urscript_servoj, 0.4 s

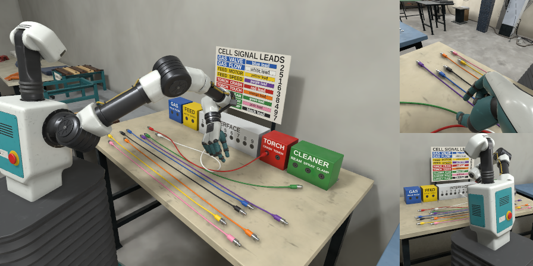R joints -32 138 76 -67 96 6, 394 -533 93, 0 -50 -87, -100 0 0, 13, tips 15 27 125, 15 66 126, 6 44 74, -10 40 66, -21 39 60. Torso joints 217. Base. Camera -418 -842 587, 81 42 -42, 46 -89 1
servoj([-0.5631, 2.4048, 1.3210, -1.1609, 1.6685, 0.1051])
rq_move(220)
set_thumb([0.015, 0.027, 0.125])
set_index([0.015, 0.066, 0.126])
set_middle([0.006, 0.044, 0.074])
set_ring([-0.010, 0.040, 0.066])
set_little([-0.021, 0.039, 0.060])
set_torso([0.217])
set_base([0.000, 0.000, 0.0000])

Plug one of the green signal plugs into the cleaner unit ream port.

servoj([-0.5714, 2.3808, 1.2681, -1.2236, 1.6226, 0.0054])
set_thumb([0.015, 0.027, 0.124])
set_middle([0.006, 0.043, 0.074])
set_ring([-0.010, 0.040, 0.065])
set_base([0.000, 0.000, 0.0001])
